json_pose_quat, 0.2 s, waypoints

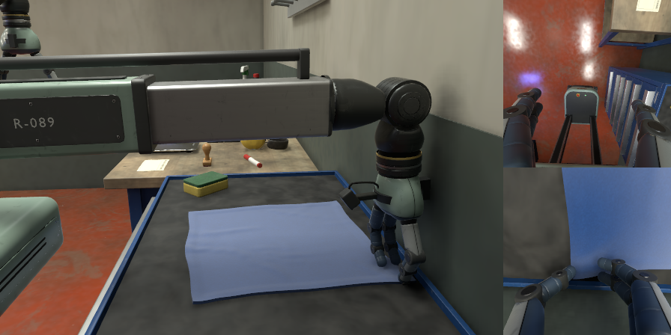R 81 -806 18, 1 -7 -100, 99 11 0, 31, tips 0 -25 146, 12 23 146, -12 23 147. L 610 -53 242, 0 0 -100, 0 -100 0, 126, tips 0 75 145, 12 -74 147, -12 -74 147. Camera -450 -571 335, 96 -4 -29, -4 -100 -2
{"right": {"position": [0.081, -0.806, 0.018], "rotation": [0.027, 0.667, 0.744, -0.022], "gripper": 0.031, "thumb": [0.000, -0.025, 0.146], "index": [0.012, 0.023, 0.146], "middle": [-0.012, 0.023, 0.147]}, "left": {"position": [0.610, -0.053, 0.242], "rotation": [0.001, -1.000, 0.000, -0.001], "gripper": 0.126, "thumb": [0.000, 0.075, 0.145], "index": [0.012, -0.074, 0.147], "middle": [-0.012, -0.074, 0.147]}}

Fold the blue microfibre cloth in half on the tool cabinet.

{"right": {"position": [0.081, -0.806, 0.019], "rotation": [0.025, 0.667, 0.745, -0.023], "index": [0.012, 0.024, 0.147], "middle": [-0.012, 0.024, 0.147]}}
